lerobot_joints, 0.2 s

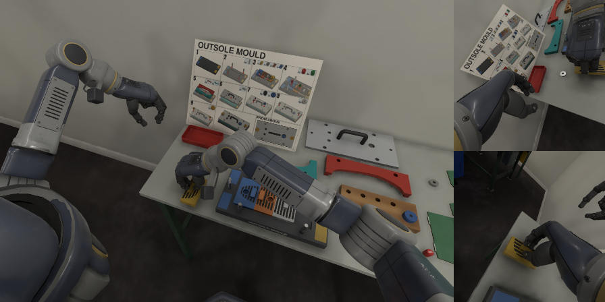R joints -12 56 -67 70 64 -58 -21, 387 239 45, 0 6 -100, 0 100 6, 7, tips 15 36 124, 24 58 126, 6 59 125, -10 41 57, -22 41 52. L joints 71 64 -54 79 83 -92 -47, 486 402 163, 0 0 -100, -71 71 0, 24, tips 15 -27 125, 23 -66 125, 7 -66 125, -10 -40 66, -21 -39 59. Torso joints 570. Base. Camera 106 29 607, 60 22 -77, 34 -94 0
{"right_j1.pos": -12.1, "right_j2.pos": 56.4, "right_j3.pos": -66.9, "right_j4.pos": 69.8, "right_j5.pos": 63.8, "right_j6.pos": -58.0, "right_j7.pos": -20.8, "right_grip.pos": 8, "right_thumb_x.pos": 15.0, "right_thumb_y.pos": 36.4, "right_thumb_z.pos": 124.2, "right_index_x.pos": 23.9, "right_index_y.pos": 58.5, "right_index_z.pos": 125.7, "right_middle_x.pos": 5.7, "right_middle_y.pos": 58.8, "right_middle_z.pos": 125.2, "right_ring_x.pos": -10.2, "right_ring_y.pos": 41.4, "right_ring_z.pos": 56.5, "right_little_x.pos": -21.7, "right_little_y.pos": 41.2, "right_little_z.pos": 51.6, "left_j1.pos": 71.2, "left_j2.pos": 64.0, "left_j3.pos": -53.8, "left_j4.pos": 79.5, "left_j5.pos": 83.3, "left_j6.pos": -92.0, "left_j7.pos": -46.7, "left_grip.pos": 25, "left_thumb_x.pos": 14.9, "left_thumb_y.pos": -27.3, "left_thumb_z.pos": 124.9, "left_index_x.pos": 23.3, "left_index_y.pos": -65.9, "left_index_z.pos": 125.5, "left_middle_x.pos": 6.5, "left_middle_y.pos": -66.2, "left_middle_z.pos": 125.1, "left_ring_x.pos": -9.7, "left_ring_y.pos": -39.8, "left_ring_z.pos": 65.8, "left_little_x.pos": -21.0, "left_little_y.pos": -39.4, "left_little_z.pos": 59.4, "t1.pos": 570.4, "forward.pos": 0.0, "left.pos": 0.0, "turn_left.pos": 0.0}

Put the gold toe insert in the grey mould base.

{"right_j1.pos": -10.6, "right_j2.pos": 58.7, "right_j3.pos": -66.8, "right_j4.pos": 72.8, "right_j5.pos": 64.9, "right_j6.pos": -60.6, "right_j7.pos": -18.8, "right_grip.pos": 0, "right_thumb_x.pos": 18.2, "right_thumb_y.pos": 61.3, "right_thumb_z.pos": 113.5, "right_index_x.pos": 21.1, "right_index_y.pos": 44.2, "right_index_z.pos": 120.1, "right_middle_x.pos": 5.5, "right_middle_y.pos": 46.7, "right_middle_z.pos": 119.5, "right_ring_x.pos": -10.1, "right_ring_y.pos": 43.3, "right_ring_z.pos": 55.6, "right_little_x.pos": -21.6, "right_little_y.pos": 42.1, "right_little_z.pos": 50.6, "left_j1.pos": 71.2, "left_j2.pos": 63.9, "left_j3.pos": -53.8, "left_j4.pos": 79.5, "left_j5.pos": 83.2, "left_j6.pos": -91.9, "left_j7.pos": -46.7, "left_grip.pos": 25, "left_thumb_x.pos": 15.2, "left_thumb_y.pos": -26.6, "left_thumb_z.pos": 124.8, "left_index_x.pos": 23.2, "left_index_y.pos": -66.0, "left_index_z.pos": 125.5, "left_middle_x.pos": 6.5, "left_middle_y.pos": -66.3, "left_middle_z.pos": 125.0, "left_ring_x.pos": -9.8, "left_ring_y.pos": -39.9, "left_ring_z.pos": 65.9, "left_little_x.pos": -21.5, "left_little_y.pos": -39.4, "left_little_z.pos": 58.7, "t1.pos": 571.0, "forward.pos": 0.0, "left.pos": 0.0, "turn_left.pos": 0.0}
